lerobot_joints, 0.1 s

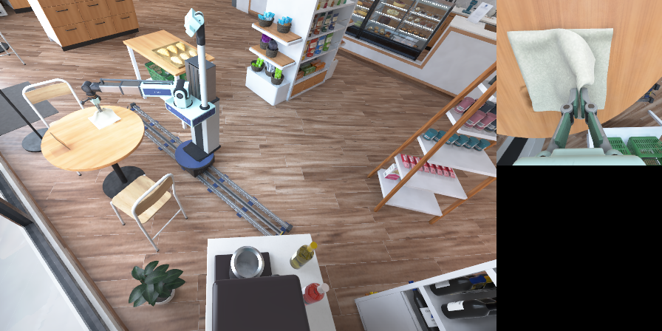R joints 46 88 128 138 0 -88 -46, 551 -525 75, 0 0 -100, 0 -100 0, 3. Torso joints 586. Base. Camera 1005 1376 1411, -53 -33 -78, -64 76 11
{"j1.pos": 46.4, "j2.pos": 88.1, "j3.pos": 128.5, "j4.pos": 137.7, "j5.pos": 0.2, "j6.pos": -88.2, "j7.pos": -46.2, "grip.pos": 3, "t1.pos": 585.8, "forward.pos": 0.0, "left.pos": 0.0, "turn_left.pos": 0.0}

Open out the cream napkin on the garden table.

{"j1.pos": 46.3, "j2.pos": 88.6, "j3.pos": 128.1, "j4.pos": 137.3, "j5.pos": 0.2, "j6.pos": -88.7, "j7.pos": -46.1, "grip.pos": 6, "t1.pos": 585.8, "forward.pos": 0.0, "left.pos": 0.0, "turn_left.pos": 0.0}
